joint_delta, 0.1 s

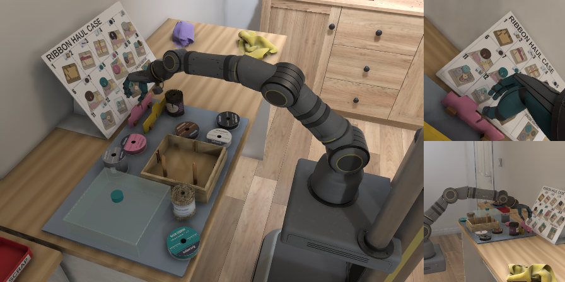R joints -12 41 -28 64 36 28 -22, 711 -32 91, 27 -1 -96, 96 -5 27, 24, tips 12 21 104, 20 57 106, 5 58 105. Torso joints 386. Base. Camera 180 770 749, 24 -70 -67, -95 -32 0

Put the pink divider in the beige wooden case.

R501508496492495516507499t500500500i500500500m500500500 B500500500
